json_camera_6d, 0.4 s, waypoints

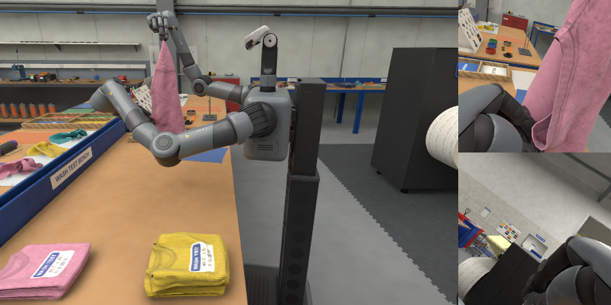R -261 -462 1136, 19 92 -34, 22 -38 -90, 0, tips 19 48 121, 24 55 125, 6 49 121, -14 43 56. L -322 -128 1187, 76 57 33, 15 34 -93, 0, tips 16 -46 121, 24 -57 125, 6 -51 123, -13 -49 121. Base. Camera 606, 1 -94 -35
{"right": {"position": [-0.261, -0.462, 1.136], "rotation": [0.959, -0.092, 0.269, 0.216, -0.380, -0.899], "gripper": 0.000, "thumb": [0.019, 0.048, 0.121], "index": [0.024, 0.055, 0.125], "middle": [0.006, 0.049, 0.121], "ring": [-0.014, 0.043, 0.056]}, "left": {"position": [-0.322, -0.128, 1.187], "rotation": [0.638, -0.751, -0.172, 0.149, 0.339, -0.929], "gripper": 0.000, "thumb": [0.016, -0.046, 0.121], "index": [0.024, -0.057, 0.125], "middle": [0.006, -0.051, 0.123], "ring": [-0.013, -0.049, 0.121]}, "base": [0.000, 0.000, 0.000]}

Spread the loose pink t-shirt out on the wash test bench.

{"right": {"position": [-0.263, -0.455, 1.145], "rotation": [0.979, -0.065, 0.195, 0.157, -0.376, -0.913], "gripper": 0.000, "thumb": [0.021, 0.070, 0.109], "index": [0.023, 0.037, 0.117], "middle": [0.006, 0.041, 0.116], "ring": [-0.013, 0.043, 0.056]}, "left": {"position": [-0.335, -0.137, 1.162], "rotation": [0.682, -0.721, -0.122, 0.215, 0.357, -0.909], "gripper": 0.000, "thumb": [0.021, -0.069, 0.108], "index": [0.022, -0.036, 0.116], "middle": [0.006, -0.045, 0.120], "ring": [-0.013, -0.049, 0.121]}, "base": [0.000, 0.000, -0.001]}
